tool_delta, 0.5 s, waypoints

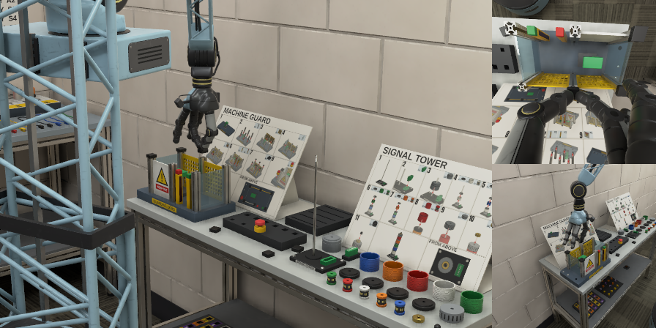R -135 606 2358, -1 100 1, -65 -1 76, 2, tips 0 -13 176, 30 95 176, 0 12 179, -30 103 173. Camera 802, 0 28 96, 100 0 0

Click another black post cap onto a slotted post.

R500500520500500500498t500523487m500463477r500505497
